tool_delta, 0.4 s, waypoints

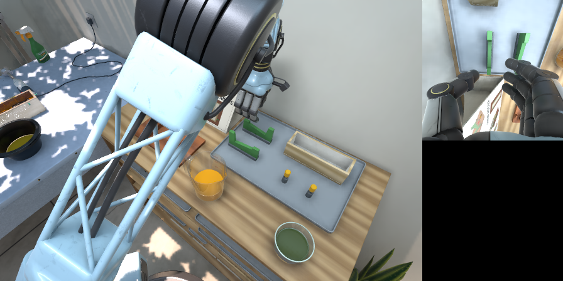R 134 603 634, 0 100 -1, -63 -1 -77, 50, tips 0 -40 175, 30 33 178, 0 33 178, -30 33 178. Base. Camera 756, -3 78 63, 100 4 0

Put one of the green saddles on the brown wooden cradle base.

R494489542501499500499t500503500i500503500m500503500r500503500 B500500500
